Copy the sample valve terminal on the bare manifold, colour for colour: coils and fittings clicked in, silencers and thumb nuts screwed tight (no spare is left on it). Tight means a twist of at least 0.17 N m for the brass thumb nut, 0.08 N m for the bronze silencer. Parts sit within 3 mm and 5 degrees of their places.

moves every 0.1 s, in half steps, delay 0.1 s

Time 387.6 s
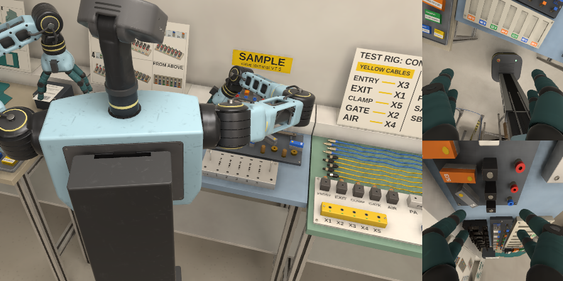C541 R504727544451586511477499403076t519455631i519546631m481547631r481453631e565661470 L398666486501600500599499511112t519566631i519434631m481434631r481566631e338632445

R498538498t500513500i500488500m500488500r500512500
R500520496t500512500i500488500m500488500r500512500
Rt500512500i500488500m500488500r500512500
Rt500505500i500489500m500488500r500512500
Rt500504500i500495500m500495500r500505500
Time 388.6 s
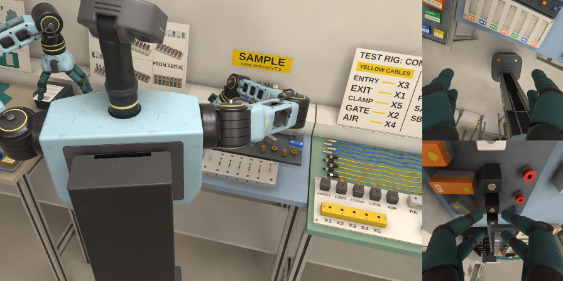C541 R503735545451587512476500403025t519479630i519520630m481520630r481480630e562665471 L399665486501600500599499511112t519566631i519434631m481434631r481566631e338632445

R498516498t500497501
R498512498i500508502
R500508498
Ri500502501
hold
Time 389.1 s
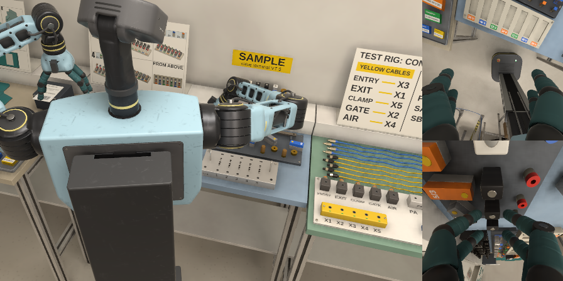C541 R503738545451587512476500403031t519477631i519523631m481523631r481477631e561666472 L398665486501600500599499511112t519566631i519434631m481434631r481566631e338632445

hold
Rt500505500i500493500m500491500r500509500
R498500498i500495500
Rt500505500i500495500m500496500r500504500
Rt500505500i500495500m500496500r500504500
Rt500505500i500495500
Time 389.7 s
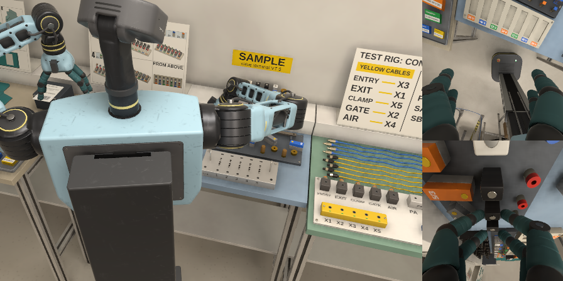C541 R503738545451587512476500403021t519482631i519519631m481517631r481483631e561666472 L398665486501600500599499511112t519566631i519434631m481434631r481566631e338632445

Rt500509497i500485495m500486495r500514495
Rt500518491i500472485m500473486r500527486
Rt500520489i500468481m500472483r500528483
Rt500516493i500473486m500484491r500516491
Rt500514494i500475488m500487493r500513493
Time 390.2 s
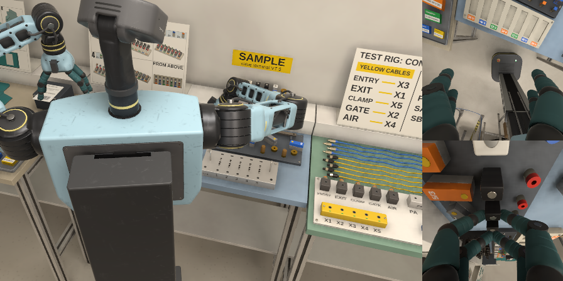C541 R503738545451587512476500403016t519485630i519516631m481505627r481495627e561666472 L399665486501600500599499511112t519566631i519434631m481434631r481566631e338632445

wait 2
R500490498
R500480498
R502464496
R503454488
R512454463
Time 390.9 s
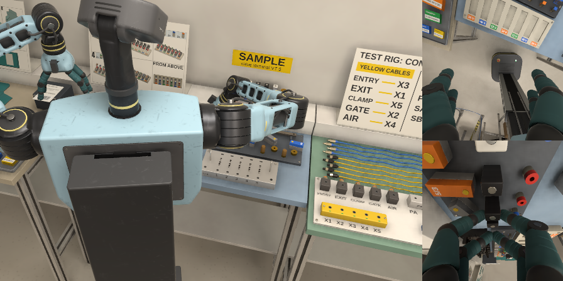C541 R503735545451587512476500403016t519484630i519516631m481505627r481495627e562665471 L398665486501600500599499511112t519566631i519434631m481434631r481566631e338632445

R522460435
R531476408
R535488390
R537496386
R537498390
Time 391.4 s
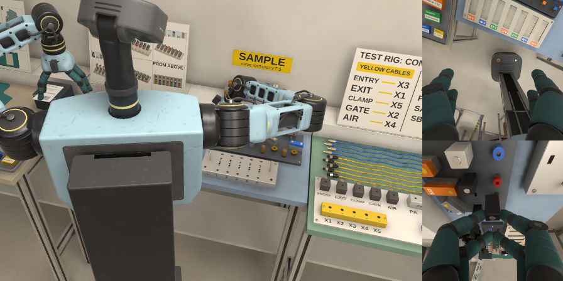C541 R508728531452587513476501403016t519484630i519516631m481505627r481495627e573659460 L399665486501600500599499511112t519566631i519434631m481434631r481566631e338632445

R532502406
R526504424
R517510451
R508512471
R503510488
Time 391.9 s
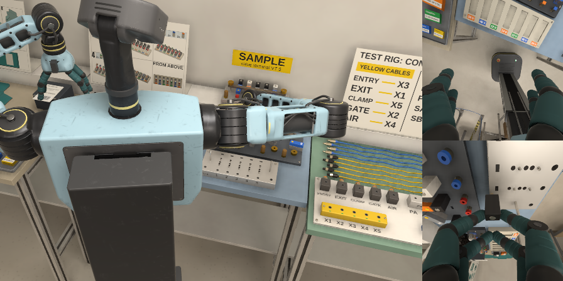C541 R514729512452587513476501403016t519484630i519516631m481505627r481495627e580652446 L399665486501600500599499511112t519566631i519434631m481434631r481566631e338632445

hold
hold
hold
R498502496
R498506496
R498508496
